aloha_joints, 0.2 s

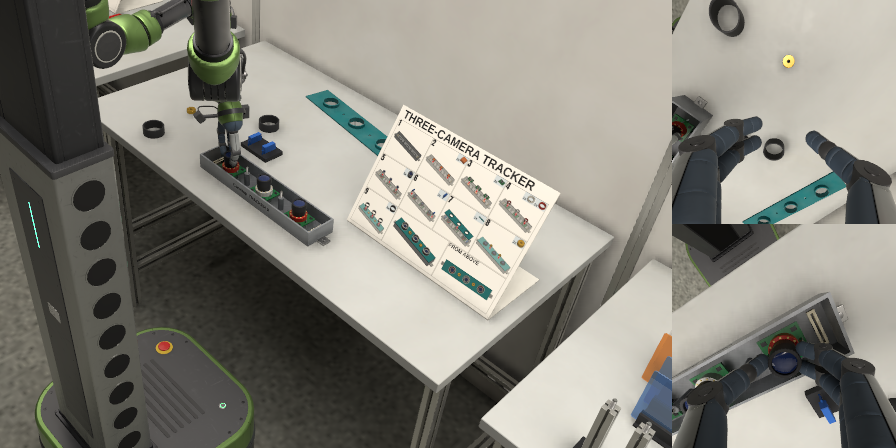R joints -50 19 55 -11 -113 -17, 359 82 63, 0 0 -100, 40 91 0, 29, tips 0 -24 146, 12 21 147, -12 22 147. L joints 7 -1 100 -21 -64 -147, 511 309 173, 0 0 -100, 80 60 0, 47, tips 0 32 145, 12 -32 146, -12 -32 147. Torso joints 816. Base. Camera -598 -1138 1123, 58 51 -63, 71 -70 8
[0.120, -0.017, 1.740, -0.364, -1.120, -2.558, 0.37, 0.000, 0.032, 0.145, 0.012, -0.032, 0.146, -0.012, -0.032, 0.147, -0.875, 0.338, 0.954, -0.192, -1.965, -0.293, 0.23, 0.000, -0.024, 0.146, 0.012, 0.021, 0.147, -0.012, 0.022, 0.147, 0.816, 0.000, 0.000, 0.000]

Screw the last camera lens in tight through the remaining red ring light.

[0.120, -0.017, 1.740, -0.364, -1.120, -2.558, 0.38, 0.000, 0.033, 0.145, 0.012, -0.032, 0.146, -0.012, -0.032, 0.147, -0.847, 0.348, 0.935, -0.079, -1.980, -0.123, 0.12, 0.000, -0.019, 0.145, 0.012, 0.018, 0.146, -0.012, 0.018, 0.146, 0.816, 0.000, 0.000, 0.000]
